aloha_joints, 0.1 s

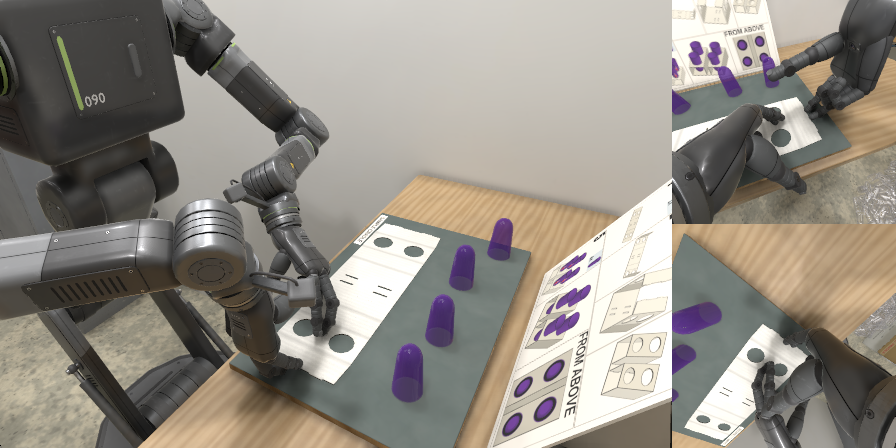R joints 58 36 -64 85 -99 78 -48, 501 -96 927, 0 86 -51, 0 -51 -86, 96, tips 15 -12 123, 24 105 124, 6 111 124, -10 40 66, -21 39 60. L joints 39 23 -67 104 15 -60 84, 445 -53 880, 2 -50 -87, -100 0 -2, 96, tips 15 12 123, 24 -105 124, 7 -107 125, -10 -40 66, -21 -39 60. Torso joints 368. Base. Camera 789 -456 1359, -46 73 -52, 85 52 -3
[0.679, 0.394, -1.171, 1.808, 0.269, -1.045, 1.467, 1.00, 0.015, 0.012, 0.123, 0.024, -0.105, 0.124, 0.007, -0.107, 0.125, -0.010, -0.040, 0.066, -0.021, -0.039, 0.060, 1.020, 0.625, -1.125, 1.481, -1.735, 1.361, -0.845, 1.00, 0.015, -0.012, 0.123, 0.024, 0.105, 0.124, 0.006, 0.111, 0.124, -0.010, 0.040, 0.066, -0.021, 0.039, 0.060, 0.368, 0.000, 0.000, 0.000]

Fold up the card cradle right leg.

[0.681, 0.392, -1.173, 1.797, 0.290, -1.043, 1.461, 1.00, 0.015, 0.012, 0.123, 0.024, -0.106, 0.124, 0.005, -0.106, 0.125, -0.010, -0.040, 0.066, -0.022, -0.039, 0.060, 1.025, 0.630, -1.117, 1.492, -1.723, 1.364, -0.842, 1.00, 0.015, -0.012, 0.123, 0.024, 0.105, 0.124, 0.007, 0.104, 0.126, -0.010, 0.040, 0.066, -0.022, 0.039, 0.060, 0.368, 0.000, 0.000, 0.000]
